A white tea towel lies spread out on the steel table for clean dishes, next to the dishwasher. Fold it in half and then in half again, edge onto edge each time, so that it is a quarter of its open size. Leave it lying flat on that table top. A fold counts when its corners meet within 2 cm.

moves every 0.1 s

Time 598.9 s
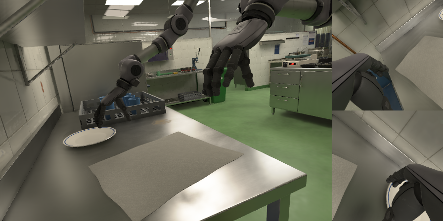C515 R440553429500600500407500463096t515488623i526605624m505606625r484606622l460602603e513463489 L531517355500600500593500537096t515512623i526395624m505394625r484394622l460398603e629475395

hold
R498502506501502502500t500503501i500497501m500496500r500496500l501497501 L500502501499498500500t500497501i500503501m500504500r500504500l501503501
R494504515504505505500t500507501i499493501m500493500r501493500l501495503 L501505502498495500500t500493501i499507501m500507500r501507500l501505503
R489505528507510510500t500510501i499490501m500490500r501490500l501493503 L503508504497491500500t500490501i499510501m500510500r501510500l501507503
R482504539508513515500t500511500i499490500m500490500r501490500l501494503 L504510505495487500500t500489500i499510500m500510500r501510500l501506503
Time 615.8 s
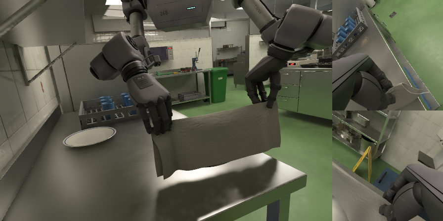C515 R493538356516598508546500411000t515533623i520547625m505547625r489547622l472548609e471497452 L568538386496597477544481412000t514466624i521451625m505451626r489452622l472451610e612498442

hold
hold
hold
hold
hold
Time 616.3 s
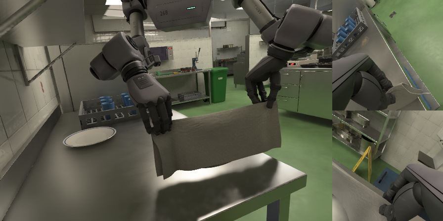C515 R493538356516598508546500411000t515533623i520547625m505547625r489547622l472548609e471497452 L568538386496597477544481412000t514466624i521451625m505451626r489452622l472451610e612498442

hold
hold
hold
R499505503 L499505503
R498510507 L497510506502500499500
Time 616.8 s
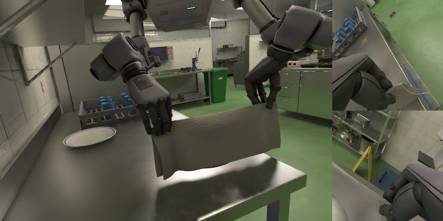C515 R493539357516598508546500411000t515533623i520547625m505547625r489547622l472548609e471497453 L568540387496597477544481412000t514466624i521451625m505451626r489452622l472451610e612498442

R496516512499501500500 L496516511503500499500
R495520514498501500500 L495519513503501499500
R494522518495501500500 L494522517503502498500
R493523521492502501500 L492522520502502497500
R492525526488504502500 L491524523502502496500
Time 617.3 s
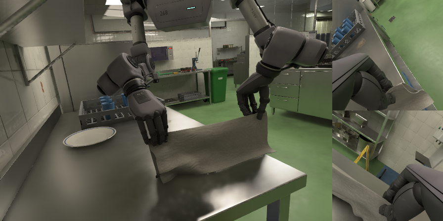C515 R489550365515599499544492410000t515533623i520547625m505547625r489547622l472548609e471504464 L564550395499598482541484410000t514466624i521451625m505451626r489452622l472451610e607502448

R492526529485505503500 L491526526501502495500
R491528532488506506500 L489528529501503494500
R490528533493506507500 L488528532500503494500
R489527532493504504500 L488526531496502495500
R489526532491502499500 L488525532492500495500
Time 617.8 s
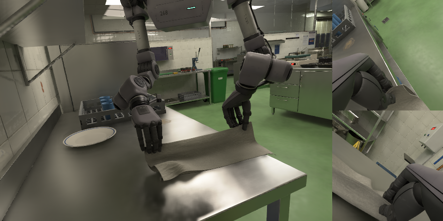C515 R484562379508598481537479409000t515533623i520547624m505547625r489547622l472548609e474511488 L559563409507598481536480409000t514466624i521451625m505451626r489452622l472451610e598508462

R489524531491501497500 L489522531490500496500
R490520527492500497500 L490518527491500497500
R492514522494500498500 L492513522493500498500
R493510519496500498500t504531487i499483491l500501500 L494509519496500499500t505466485m500511494
R495504514t502521493i499493497m500500499r499508501l499506501 L495504514498500500500t504478491i499507496m500502496r499493501l499495501
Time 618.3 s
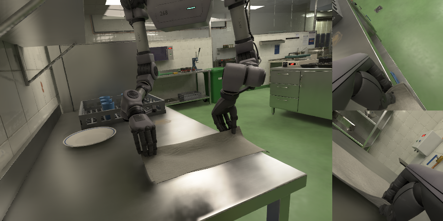C515 R478572392513594469535466413000t515533623i520547625m505547625r489547622l472549609e472512502 L553572422513594468535466413000t514465624i521451625m505451627r489452622l472451610e592510480

R496501510499500500500t500500499i501514502m500513501r498524503l496521502 L496501511t502501499i501486502m500486500r498481501l496480501
R497500509t500484501i502525501m500529500r497530501l494529500 L496500510t501518501i502474501m500474500r498474500l494472500
R497500509t500479501i503528500m500527500r498518499l495522499 L497500510t501523501i503473499m500477499
R498500509t500483501i502519499m500516499r499507498l498510498 L497500508501499500500t500518501i502483499m500487499r499492499l498490499
R497500508t500494500m500506500r500504498l499503499 L497500507t500506499m500494499r499494499l499496499
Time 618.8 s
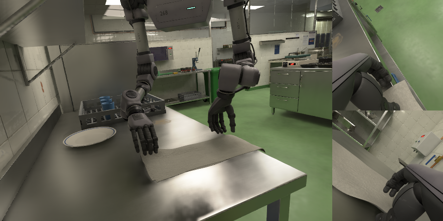C515 R477572397513594468535466413046t515516624i523577625m505576625r487575623l466577609e471512507 L551572427513594469536466413045t515484625i523422625m505425625r487426622l466423610e590509486

R498500506 L498500506501500501500t500501500i500499500
R498500505 L498500506m500498500
R499500504
R499500503 L499500502
hold
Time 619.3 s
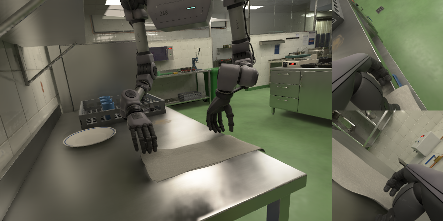C515 R476572399513594468535466413047t515516624i523578625m505578625r486578622l465578609e471512509 L551572429512594469536467413047t515484625i523422625m505422625r486422622l465421609e589509488

hold
hold
hold
hold
hold
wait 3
